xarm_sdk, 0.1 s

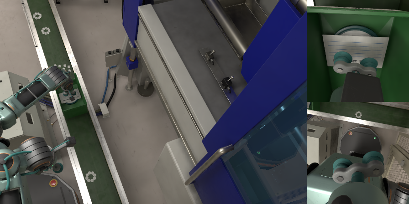R 278 -33 786, 10 14 -99, 42 -91 -8, 40. L 427 615 45, 4 13 -99, 98 -21 1, 40. Camera 355 -349 1723, 29 38 -88, 91 -39 13
right.set_servo_cartesian([278.1, -33.5, 786.0, -175.2, -8.4, 24.1])
right.set_gripper_position(850)
left.set_servo_cartesian([426.5, 614.9, 45.0, 179.2, -8.0, 78.1])
left.set_gripper_position(850)

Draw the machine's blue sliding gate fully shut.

right.set_servo_cartesian([277.9, -34.0, 786.1, -175.2, -8.4, 24.1])
left.set_servo_cartesian([428.1, 610.2, 87.8, 176.7, -14.6, 78.6])
